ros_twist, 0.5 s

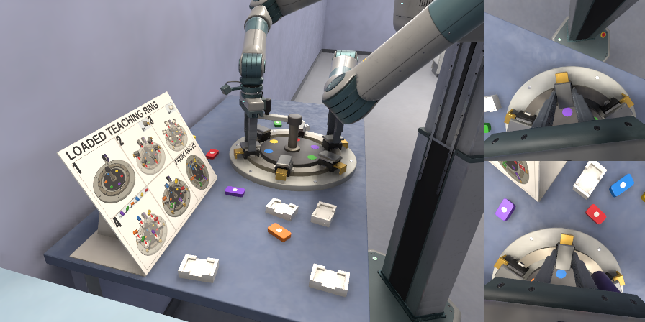R 515 -171 66, 0 0 -100, 6 -100 0, 38. L 214 -186 68, 0 0 -100, -5 100 0, 38. Base. Camera 730 850 546, -16 -87 -46, -98 17 1

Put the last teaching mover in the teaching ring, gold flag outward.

right_twist: {linear: {x: -0.001, y: 0.001, z: 0.000}, angular: {x: 0.00, y: 0.00, z: 0.00}}
right_gripper: {position: 0.053}
left_twist: {linear: {x: 0.001, y: -0.001, z: -0.003}, angular: {x: 0.01, y: 0.01, z: 0.02}}
left_gripper: {position: 0.053}
cmd_vel: {linear: {x: 0.000, y: 0.000}, angular: {z: 0.000}}
